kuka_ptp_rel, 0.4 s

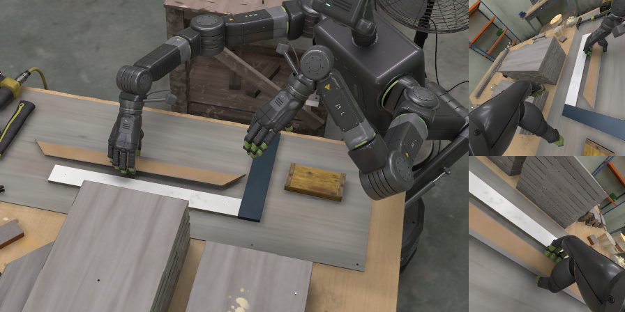R joints 110 17 -79 41 96 -65 -23, 761 -109 826, -1 0 -100, 71 71 -1, 46, tips 15 17 124, 22 77 125, 4 78 125, -13 75 121, -27 74 109. L joints 121 35 -52 100 74 -116 56, 532 166 1045, 0 0 -100, -100 0 0, 96, tips 15 12 123, 21 -106 124, 4 -106 125, -13 -107 122, -28 -104 102. Torso joints 103. Camera 1246 1077 2299, -37 -54 -75, -84 54 2

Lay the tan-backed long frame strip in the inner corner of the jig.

R: PTP_REL {A1 -0.21, A2 0.10, A3 -0.06, A4 0.40, A5 -0.14, A6 0.23, A7 0.27}
R: GRIP(30.8)
